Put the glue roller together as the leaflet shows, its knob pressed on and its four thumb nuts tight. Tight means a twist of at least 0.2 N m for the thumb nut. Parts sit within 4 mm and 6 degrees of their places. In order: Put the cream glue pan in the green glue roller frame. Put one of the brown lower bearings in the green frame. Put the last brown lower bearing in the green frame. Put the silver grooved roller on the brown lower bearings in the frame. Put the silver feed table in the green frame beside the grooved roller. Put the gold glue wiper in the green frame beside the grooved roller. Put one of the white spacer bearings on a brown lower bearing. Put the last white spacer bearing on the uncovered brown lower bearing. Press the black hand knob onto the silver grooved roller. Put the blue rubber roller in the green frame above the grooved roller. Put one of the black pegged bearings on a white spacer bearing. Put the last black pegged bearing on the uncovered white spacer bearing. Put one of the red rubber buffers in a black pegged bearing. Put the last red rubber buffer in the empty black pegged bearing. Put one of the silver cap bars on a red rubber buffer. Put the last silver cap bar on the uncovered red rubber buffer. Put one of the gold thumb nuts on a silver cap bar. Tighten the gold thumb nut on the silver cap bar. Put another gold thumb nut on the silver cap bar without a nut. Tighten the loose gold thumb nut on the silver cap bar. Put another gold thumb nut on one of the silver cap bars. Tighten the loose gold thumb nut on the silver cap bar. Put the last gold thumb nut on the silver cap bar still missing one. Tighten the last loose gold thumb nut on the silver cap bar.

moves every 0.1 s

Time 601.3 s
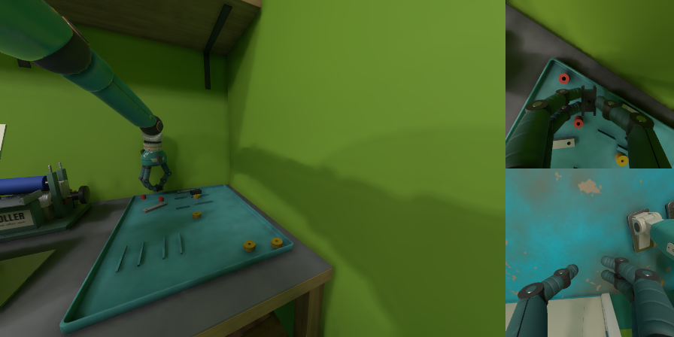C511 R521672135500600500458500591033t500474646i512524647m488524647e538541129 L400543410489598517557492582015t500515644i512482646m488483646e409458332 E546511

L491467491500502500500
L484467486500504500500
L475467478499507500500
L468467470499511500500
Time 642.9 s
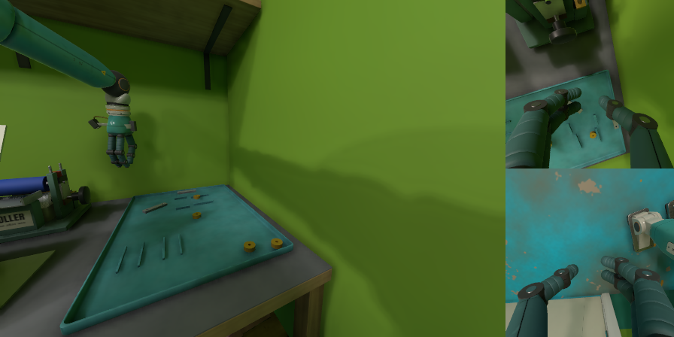C511 R522672135500600500458500591033t500474646i512524647m488524647e538541130 L390518390492599511494488599025t500522646i512480647m488480647e386445310 E546511

L517513510498544505500
L519513511497544505500
L520514512497544505500
L521514513497544505500
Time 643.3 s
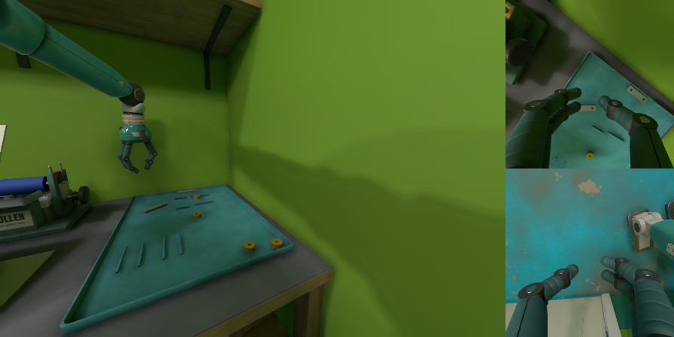C511 R521672134500600500458500591033t500474646i512524647m488524647e538541130 L398524395492599512557494582025t500522646i512480647m488480647e391446316 E546511

L522514514498544506500
L522515516498544506500
L523516517497544506500
L523516516497544506500
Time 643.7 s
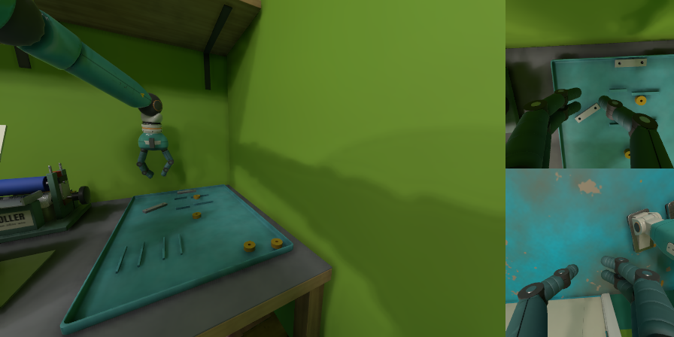C511 R521672134500600500458500591033t500474646i512524647m488524647e538541130 L408531402492599513596504529025t500522646i512480647m488480647e398450324 E546511

L523515515498544506500
L523514515498544506500
L523514514498544506500e522508514
L523515514497544506500
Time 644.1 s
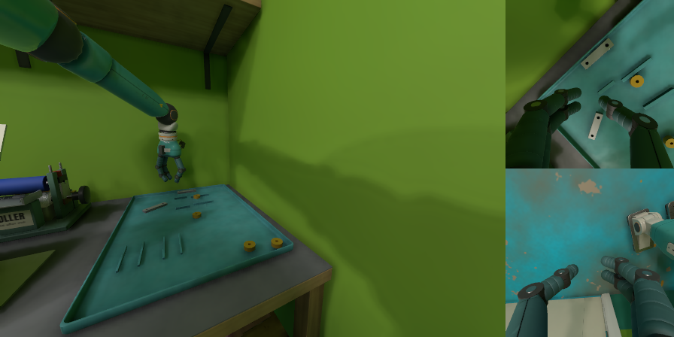C511 R521672134500600500458500591033t500474646i512524647m488524647e538540129 L418537409492599514592513463025t500522646i512480647m488480647e407453331 E546511

L523515514497544506500
L520516512498541506500
L517515510499537505500
L513511508499529504500
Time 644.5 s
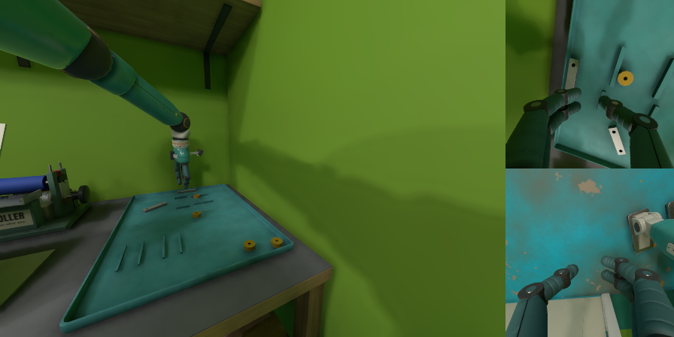C511 R522672135500600500458500591033t500474646i512524647m488524647e539540129 L426543414493599516555517418025t500522646i512480647m488480647e416459336 E546511

L509507506499519503500
L504503503499510502500
hold
L500500500
